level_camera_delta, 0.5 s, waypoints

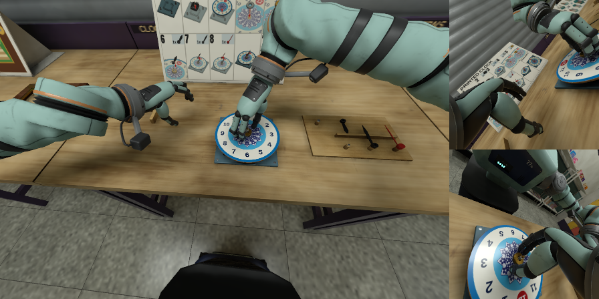R 45 279 232, 0 100 0, -73 0 -68, 31, tips 13 17 105, 20 61 105, 5 61 105. L -117 261 287, 22 91 34, -49 41 -77, 60, tips 13 -3 104, 18 -75 105, 4 -75 105. Base. Camera 323, -3 84 54, 100 4 0

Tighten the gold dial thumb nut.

R500500500500500500471t500507500i500488500m500493500 L500500500500500500501t500500500i501500500m500501500
